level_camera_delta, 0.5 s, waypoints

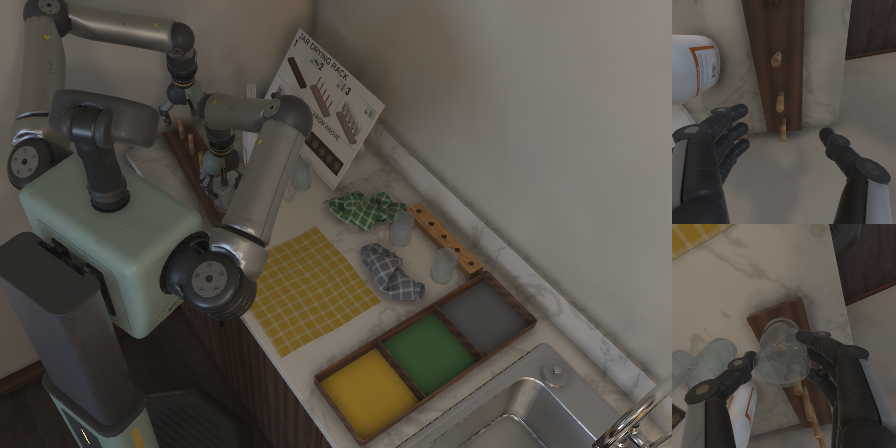R -205 1295 1201, -4 100 6, -96 -2 -27, 54, tips 0 -39 145, 23 22 147, 0 33 146, -23 25 146. L -323 1228 1392, -7 98 16, -93 0 -37, 83, tips 0 51 145, 23 -49 147, 0 -49 147, -23 -49 147. Base. Camera 2320, 6 76 64, 100 -8 0

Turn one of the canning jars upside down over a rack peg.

R500509500500500500485t500513498i500494499m500494499r500492498 L500500500500500500499t500500500i500500500m500500500r500500500 B500500500
